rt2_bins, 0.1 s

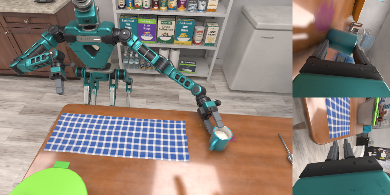R 475 -58 107, 80 26 -54, 52 14 84, 20. L 609 729 61, 90 33 -29, 26 15 95, 76. Camera 1163 449 761, -72 -6 -69, -9 100 1

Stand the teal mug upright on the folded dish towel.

0 128 128 128 128 128 128 201 128 128 128 128 128 128 49
